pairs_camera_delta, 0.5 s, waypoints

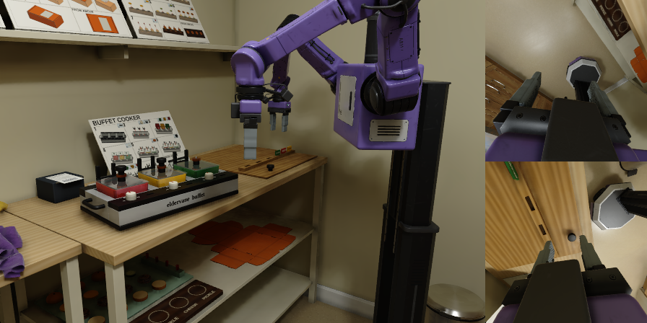R 164 -151 1808, -1 97 23, 77 16 -62, 52. L 18 -29 971, -1 97 24, 1 -24 97, 94. Base. Camera 472, 1 -97 -24

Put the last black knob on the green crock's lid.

R: position x=-30 y=+55 z=-17 rotation rx=+0.4 ry=-43.7 rz=-10.8 | L: position x=+1 y=+1 z=+1 | base forward=+0 left=+0 turn_left=+0.0
